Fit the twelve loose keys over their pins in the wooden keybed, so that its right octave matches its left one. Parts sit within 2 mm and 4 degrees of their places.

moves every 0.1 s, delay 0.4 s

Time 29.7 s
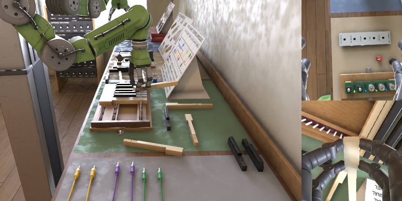C525 R481595493501600500462501593015t519484645i518516646m482515645r482484645e422552446 L453555671502585552600500496126t518574647i518426647m482426647r482574647e426529572

R472518490501511501500
R487520495500505501500
hold
hold
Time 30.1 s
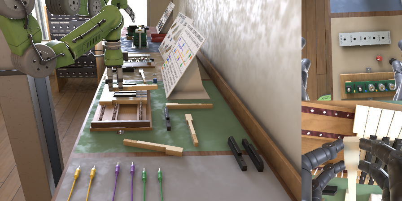C525 R458596490500600500490500600015t519484645i518516646m482515645r482484645e413550429 L453555671502585552600500496126t518574647i518426647m482426647r482574647e426530572

R499500500
hold
hold
R500502498
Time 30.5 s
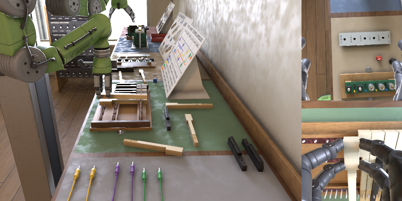C525 R453602489500600500497500600015t519484645i518516646m482515645r482484645e412551426 L453555671502585552600500496126t518574647i518426647m482426647r482574647e426530572

R500505497500500499500
R500506497
R499506499
R500504501
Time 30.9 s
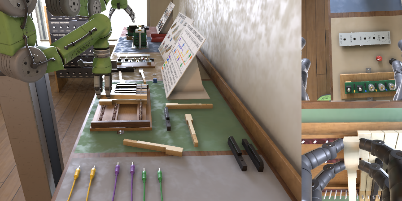C525 R453602489499600500497500600015t519484645i518516646m482515645r482484645e412551425 L453555671502585552600500496126t518574647i518426647m482426647r482574647e426530572

R499503501
R499503500
R499504499
R499505499501501499500
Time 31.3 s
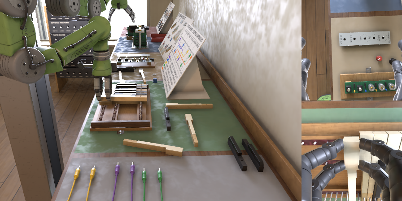C525 R453605488500600500497500600015t519484645i518516646m482515645r482484645e412552425 L453555671502585552600500496126t518574647i518426647m482426647r482574647e426530572

R500506500501501498500
R500504501
R500501500500500499500
hold
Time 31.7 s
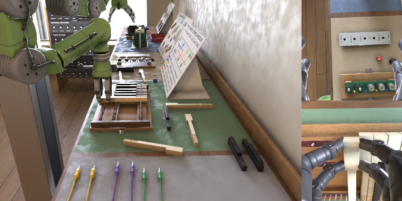C525 R453606489501600500497500600015t519484645i518516646m482515645r482484645e412552424 L453555671502585552600500496126t518574647i518426647m482426647r482574647e426530572

hold
hold
hold
R500500499
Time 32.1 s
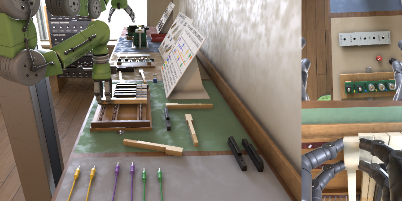C525 R453607489503600500498500600015t519484645i518516646m482515645r482484645e413553423 L453555671502585552600500496126t518574647i518426647m482426647r482574647e426530572

hold
hold
R500500499
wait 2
Rt500515493i500477489m500478490r500523489
Rt500501500i500499500m500499500r500501500
Rt500499500i500501500m500501500r500499500
Rt500499500i500501500m500501500r500499500
Rt500499500i500501500m500501500r500499500
hold
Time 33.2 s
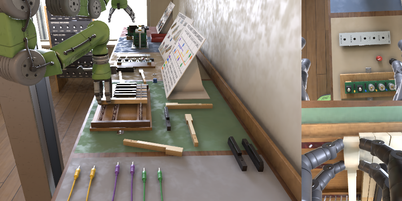C525 R453608489503600500498500600016t519484645i518516646m482516646r482483646e412553423 L453555671502585552600500496126t518574647i518426647m482426647r482574647e426530572

Rt500500499m500500499
Rt500500499
Ri500500499
hold
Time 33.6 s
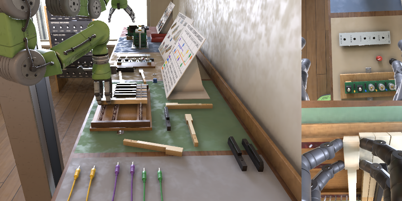C525 R453607489503600500498500600021t519481646i518518646m482518646r482481646e412553423 L453555671502585552600500496126t518574647i518426647m482426647r482574647e426530572

hold
R500494499
R502488499
R513490495
R525496492t500499501i500502501m500502501r500499500
R530500490
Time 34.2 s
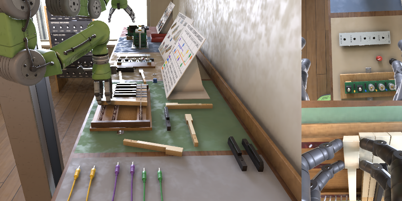C525 R453607489503600500498500600022t519481645i518519645m482518645r482481646e412552423 L453555671502585552600500496126t518574647i518426647m482426647r482574647e426530572

R529501490t500498501i500502501m500502501r500498500
R518507493m500502501
R506512497i500501500
R500511499
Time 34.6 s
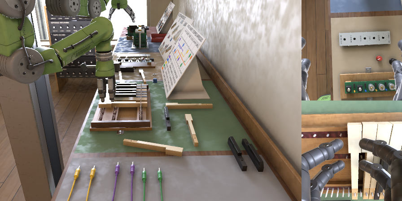C525 R460604486502600501498499600023t519480646i518519646m482519646r482480646e409553430 L453555671502585552600500496126t518574647i518426647m482426647r482574647e426530572

R500506499
hold
R500502498i500501501
R500495498i500502501
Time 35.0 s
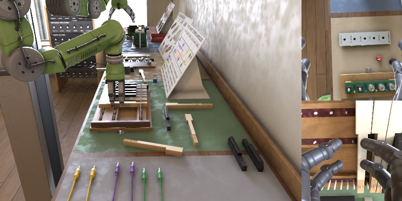C525 R466607485502600500498500600025t519479646i518521646m482521647r482479646e408554434 L453555671502585552600500496126t518574647i518426647m482426647r482574647e426530572

R500488498
R500489499
Ri500500501
Ri500499500
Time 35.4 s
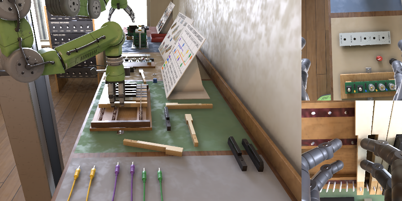C525 R466608485503600501498499600026t519479646i518521646m482521646r482479646e408554434 L452555671502585552600500496126t518574647i518426647m482426647r482574647e426530572

Ri500499500
R499498499
R499489499
R500479500
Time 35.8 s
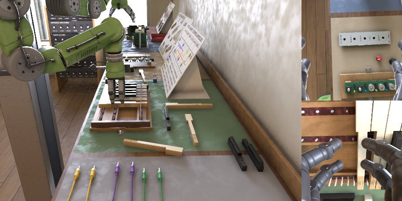C525 R466604484503600500498500600027t519479646i518522647m482521647r482479646e408553434 L453555671502585552600500496126t518574647i518426647m482426647r482574647e426530572

R500473500
R499475500
R499484499
hold
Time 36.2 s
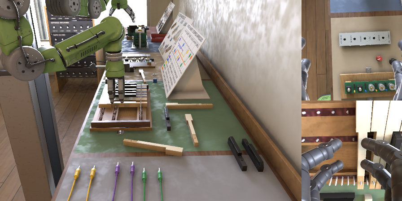C525 R466601484503600500498500600026t519479646i518521647m482521647r482479646e409552434 L453555671502585552600500496126t518574647i518426647m482426647r482574647e426530572

hold
hold
B497500502
B487498507
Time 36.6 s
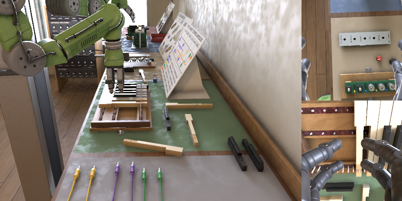C525 R466593484503600500498500600026t519479646i518521647m482521647r482479646e409549435 L453555671502585552600500496126t518574647i518426647m482426647r482574647e426530572

B472496514
B458493522
B448491527
B443490530
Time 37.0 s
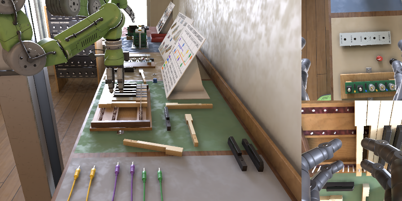C525 R465593485502600500497500600026t519479646i518521647m482521647r482479646e408549435 L451556671501585552600500497126t518574647i518426647m482426647r482574647e423530572

B443491530
B447491528
L506501501500500501500 B456493524
B468495517
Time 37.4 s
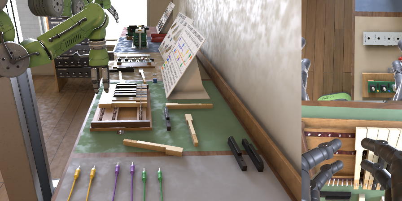C525 R446593482503600501490500599026t519479646i518521647m482521647r482479646e393549428 L417555668498585552600500504126t518574647i518426647m482426647r482574647e399530567

R505501501 B482497510
hold
hold
hold
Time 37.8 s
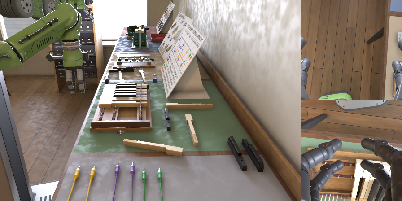C525 R428593479503600501483500599026t519479646i518521647m482521647r482479646e381550423 L387555662494585552599500511126t518574647i518426647m482426647r482574647e376530561

hold
hold
hold
hold
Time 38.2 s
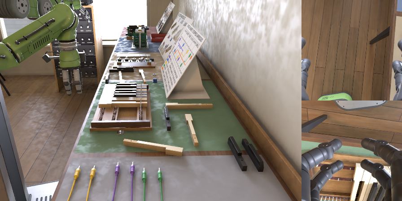C525 R428593479503600501482500598026t519479646i518521647m482521647r482479646e380550422 L386555662493585552599501512126t518574647i518426647m482426647r482574647e375530560

hold
L501500499
hold
R502500500500499500500t500499501i500501500m500501500r500499501
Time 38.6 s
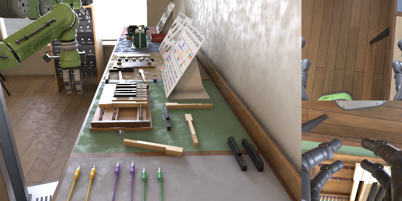C525 R428593479503600501482500598026t519479646i518521647m482521647r482479646e380549422 L385555662494585552599500512126t518574647i518426647m482426647r482574647e375530560

R514499505500491500500
R528499511500482500500t500499500r500499500
R541499515499475500500 L500499500
R549500514499471500500
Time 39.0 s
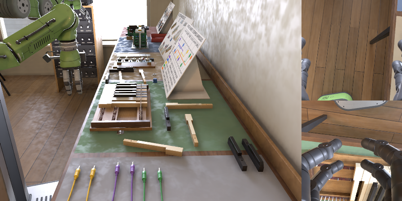C525 R428593479503600501482500598027t519479647i518521647m482521647r482479646e380549422 L386555662493585552599500512126t518574647i518426647m482426647r482574647e374530560

R554500510500469499500
R555500505500468499500
R554499500500467499500
R553499494500467499500
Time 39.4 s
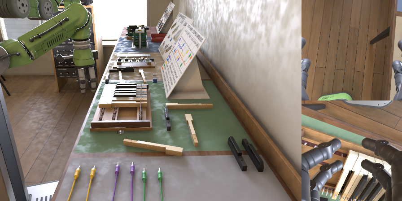C525 R443593484501600500451500587028t519478647i518522647m482522647r482478646e388549435 L385555662493585552599500512126t518574647i518426647m482426647r482574647e374530560

R553498488500467499500
R552498482499467499500
R550499475499466498500
R547500470500465498500
